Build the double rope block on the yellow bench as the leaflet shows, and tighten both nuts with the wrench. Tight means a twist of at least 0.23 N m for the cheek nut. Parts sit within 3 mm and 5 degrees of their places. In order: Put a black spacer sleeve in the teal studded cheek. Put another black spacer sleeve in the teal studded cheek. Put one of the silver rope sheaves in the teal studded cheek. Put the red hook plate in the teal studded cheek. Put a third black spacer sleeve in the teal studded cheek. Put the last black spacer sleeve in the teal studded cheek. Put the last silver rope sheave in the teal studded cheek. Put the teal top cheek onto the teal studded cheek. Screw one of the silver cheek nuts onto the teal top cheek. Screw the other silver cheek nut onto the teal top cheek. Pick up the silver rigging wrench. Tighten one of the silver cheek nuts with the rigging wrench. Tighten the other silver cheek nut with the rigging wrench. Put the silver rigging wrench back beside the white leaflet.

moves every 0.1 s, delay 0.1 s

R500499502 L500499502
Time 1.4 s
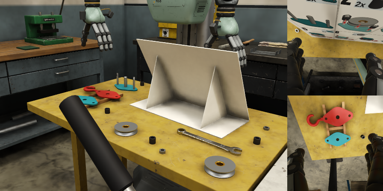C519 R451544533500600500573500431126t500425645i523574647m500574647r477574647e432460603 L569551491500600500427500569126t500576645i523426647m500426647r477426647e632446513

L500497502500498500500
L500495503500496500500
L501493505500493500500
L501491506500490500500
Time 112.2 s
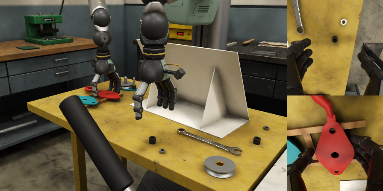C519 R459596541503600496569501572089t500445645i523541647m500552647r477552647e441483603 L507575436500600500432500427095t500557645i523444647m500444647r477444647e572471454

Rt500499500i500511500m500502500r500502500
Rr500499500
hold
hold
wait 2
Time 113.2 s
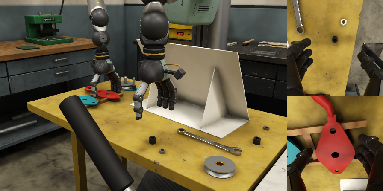C519 R459596541506600494569501572094t500443645i523555647m500555647r477555647e440483605 L507575436500600500431500427095t500557645i523444647m500444647r477444647e572471454

R499500503493500493500
R499500503493500493500
R498499503494500493500
R499499502494500493500
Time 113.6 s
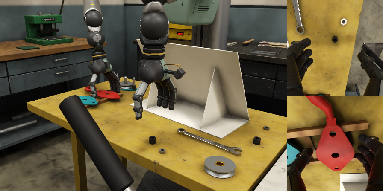C519 R459597541516597484569500572094t500443645i523555647m500555647r477555647e436486614 L507575436500600500431500427095t500557645i523444647m500444647r477444647e572471454

R499500502495500495500
R500500502496500496500
hold
hold
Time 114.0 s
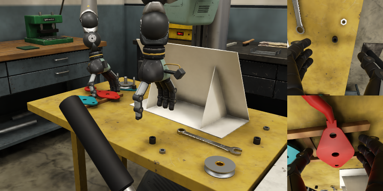C519 R458596541524595478569500572094t500443645i523555647m500555647r477555647e434488621 L507575436500600500431500427095t500557645i523444647m500444647r477444647e572471454

hold
Rt500504500i500496500m500497500r500497500
R500501502t500508500i500493500m500494500r500494500
Rt500511500i500490500m500490500r500491500
Rt500510500i500487500m500489500r500489500
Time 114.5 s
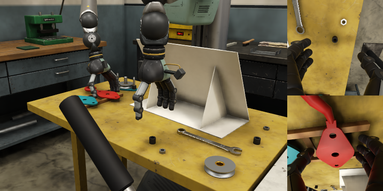C519 R459597541524595478569499572086t500448645i523554646m500552647r477551647e434488621 L507575436500600500432500427095t500557645i523444647m500444647r477444647e572471454

R500501501i500487501m500488500r500489500
Rt500493500i500487501m500501500r500501500
Ri500487501
Ri500488500m500502500 L500499501
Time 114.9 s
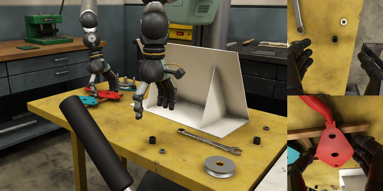C519 R459596542524595478569499572079t500449645i523545647m500546647r477546647e434488621 L507575436500600500431500427095t500557645i523444647m500444647r477444647e572471454

Ri500488500
Ri500488500
Rt500513500i500497500m500495500r500496500
Rt500524498i500493499m500490499r500490499
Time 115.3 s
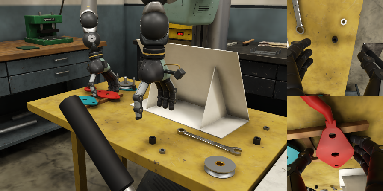C519 R459596542524595478569499572084t500445645i523538647m500547647r477548647e434488621 L507575436500600500431500427095t500557645i523444647m500444647r477444647e572471454

Rt500531496i500490498m500486499r500486499
Ri500489498m500486499
Rt500526496i500489499m500481498r500485499
Ri500488499m500479498
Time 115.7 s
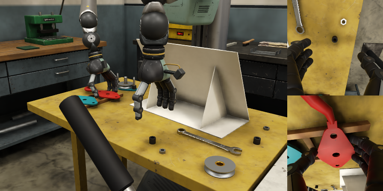C519 R458597541524594478569499572074t500455645i523535646m500547647r477543646e434488621 L507575436500600500431500427095t500557645i523444647m500444647r477444647e572471454

hold
hold
hold
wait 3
R500500501
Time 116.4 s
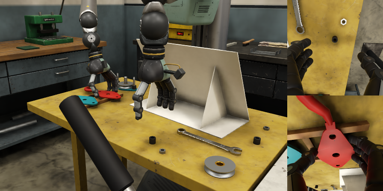C519 R458596542524595478569499572072t500455645i523532646m500545647r477543646e434488621 L507575436500600500431500427095t500557645i523444647m500444647r477444647e572471454

R500499501
R500497501
R500495501
R501494501
R501493501
R501492501
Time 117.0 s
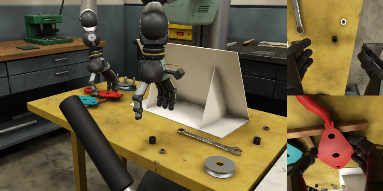C519 R459595542524595478569500572069t500456645i523531646m500544647r477542646e433488622 L507575436500600500432500427095t500557645i523444647m500444647r477444647e572471454

R501493501t500524495i500490498m500484498r500484498
R501496501t500517496m500487499r500488499
R500497501t500492503i500507501m500502501r500500501
Ri500510502m500505502
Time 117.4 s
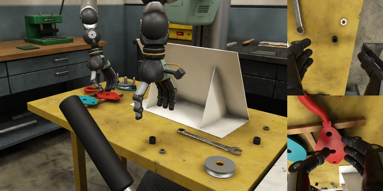C519 R459593541523595478569500572023t500483640i523521644m500524645r477525645e433486622 L507575436500600500432500427095t500557645i523444647m500444647r477444647e572471454

R501499502
Ri500504501m500503501
hold
hold
Lt500503501i500493499m500497500r500493500
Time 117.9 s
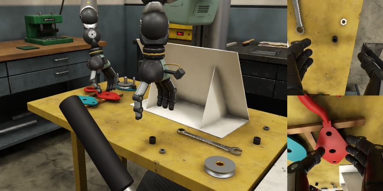C519 R459592542523595478569500572043t500469645i523530647m500530647r477529646e433486622 L507575436500600500431500427095t500557645i523444647m500444647r477444647e572471454

Lt500509502i500477496m500491501r500477496
Lt500514501i500464490m500485500r500464490
Lt500512500i500465486m500485499r500465486
Li500477488r500477488
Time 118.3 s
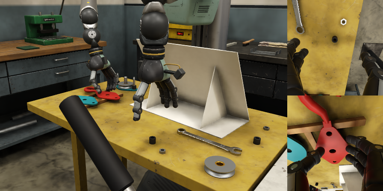C519 R459592541523595478569500572043t500469645i523530647m500530647r477529646e433486622 L507575436500600500432500427117t500567646i523417642m500433647r477417642e572471454

Lt500506499i500489492r500489492
Li500493494r500493494
Lr500495496
L500499502t500499499m500502500
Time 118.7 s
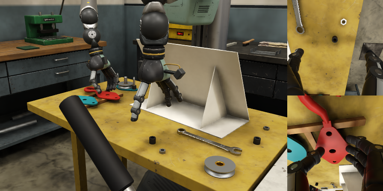C519 R459592541523595478569500572043t500469645i523530647m500530647r477529646e433486622 L507575436500600500431500427126t500575645i523400631m500426646r477400631e572471454

R499496502 L498499505t500495499i500498499m500506500
R498493503 L495498509t500491499m500509500
R498490504 L490498514t500490500m500510500
R497487504 L487498518t500490500m500511500
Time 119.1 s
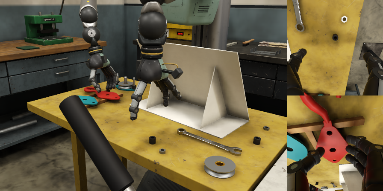C519 R458591542523595478569500572043t500469645i523530647m500530647r477529646e433485623 L506575438500600500432500427117t500568645i523397629m500434647r477397629e571471454

R493487507 L483497523t500491500m500511500
R490488510500499500500 L480497527t500493500m500505500
R485493514500499501500e498490509 L477499530t500494500m500505500
R481498516 L474499532t500503500m500504500
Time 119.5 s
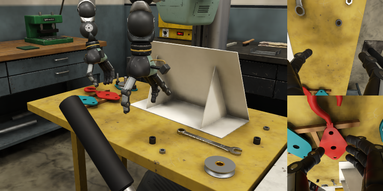C519 R454586545523595478569500573043t500469645i523530647m500530647r477529646e432481626 L497575449500600500432500427097t500559645i523397629m500444647r477397629e565471455

R480501517 L473498534t500499501i500502502m500512501r500502502
R479502517501500501500 L474497535t500502499i500501500m500501500r500501500
R481501515 L473496534t500496499
R484501514501499501500 L472497533t500496499i500499499r500499499
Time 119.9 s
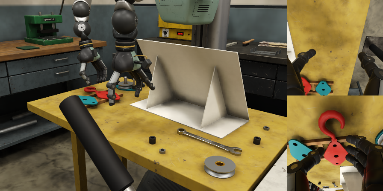C519 R445586552522595478569501573043t500469645i523530647m500530647r477529646e431479632 L485574463500600500432500427090t500559645i523399631m500451647r477399631e553470456

R487500512 L472498532i500496496r500496496
R489500510 L473498533t500498500i500496496r500496496e465498514
R492500508e500499503 L473497536i500496496r500496496
R495500506 L472496537r500498498
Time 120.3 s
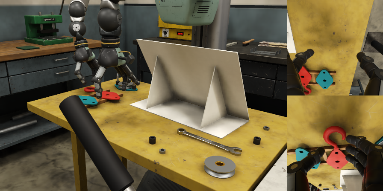C519 R439587556522595479568500573043t500469645i523530647m500530647r477529646e430479636 L473574477500600500432500427090t500555645i523401632m500447647r477400632e539469461

L472496536
R500500502 L472498535
L473498534
L473497534
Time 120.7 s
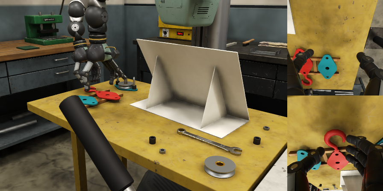C519 R438587557522595479568500573043t500469645i523530647m500530647r477529646e430478636 L460573493500600500432500427090t500555645i523401632m500447647r477401632e525470468

L475497535e468500525
L477498537r500497498
L485500540
L496503543500499500500r500496496
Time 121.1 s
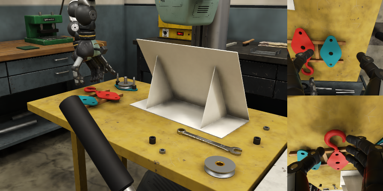C519 R438587557522595479568500573043t500469645i523530647m500530647r477529646e430477636 L449572509500600500432500427090t500555645i523400632m500447647r477400632e512470479

L509503541
L520503538r500498498
L526505534
L528511531e496506504
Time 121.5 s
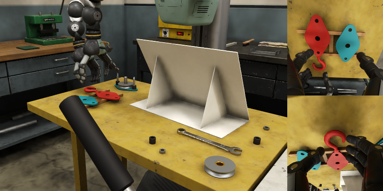C519 R438587558522595479568500573043t500469645i523530647m500530647r477529646e430478636 L453574526500600500432500426090t500555645i523400632m500447647r477397629e506472484

L523517525
L515521518
L508524509
L502522502
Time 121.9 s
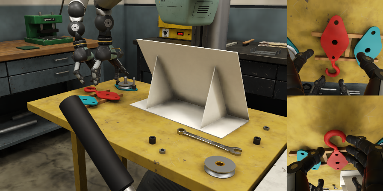C519 R438587557522595479568500573043t500469645i523530647m500530647r477529646e430478636 L462582536500600500432500427090t500555645i523400632m500447647r477397629e505476485

L501517500
L501511499
L501506500
hold
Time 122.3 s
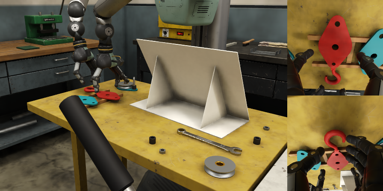C519 R438587557522595479568500573043t500469645i523530647m500530647r477529646e430478636 L462589536500600500432500427090t500555645i523400632m500447647r477397629e504482486

hold
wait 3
R502500499 L502499499
hold
hold
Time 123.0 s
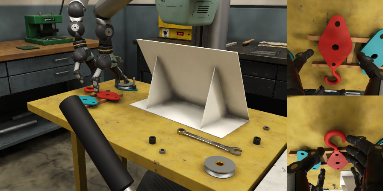C519 R438587557522595479568500573043t500469645i523530647m500530647r477529646e430478636 L462589536500600500432500427090t500555645i523400632m500447647r477397629e504482486

hold
Rt500497501i500503501m500502500r500504501
Rt500487504i500517502m500513503r500519503
Rt500475504i500544499m500528503r500546499
Rt500463501i500558489m500534501r500560488
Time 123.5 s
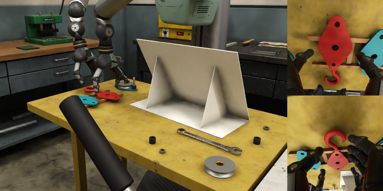C519 R438587557522595479568500573055t500463647i523539648m500537649r477540649e430478636 L462589536500600500432500427090t500555645i523400632m500447647r477397629e504482486

R501499500t500468498i500548486m500532497r500553481
Rt500478496i500533483
Rt500488497r500515489
Rt500491497i500510492m500504499
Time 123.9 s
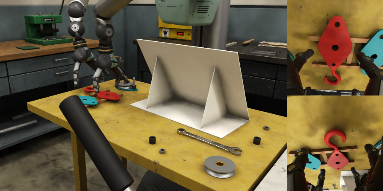C519 R438587557522595479568500573123t500430647i523596635m500571647r477598633e430478636 L462589536500600500432500427090t500555645i523400632m500447647r477397629e504482486

Rt500495499i500504496r500503497
Rt500503499m500498500
R501501500t500509500m500494500 L501501500
R501503500t500511500m500491500 L501503500
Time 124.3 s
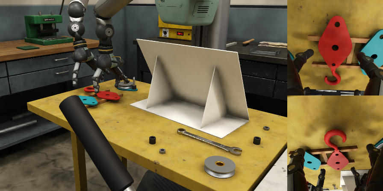C519 R438587557522595479568500573126t500427646i523599632m500572647r477602629e430478636 L462589536500600500432500427090t500555645i523400632m500447647r477397629e504482486

R501505501t500510499m500490499 L501504501
R501505501t500508499m500489499 L501505501
R501506500500500501500t500507500m500489500 L502506500
R502506500t500506500m500489500 L502506500
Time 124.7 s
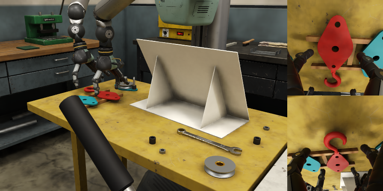C519 R438590557522595479568500573102t500439645i523598633m500559646r477602629e430479635 L462592536500600500432500427090t500555645i523400632m500447647r477397629e504483487

R502506500t500506500m500489500 L501506500499500501500
R502506500t500506500m500489500 L501506500
R502506501t500507499m500495500 L501506500
R502505501t500508499m500495500 L501505500
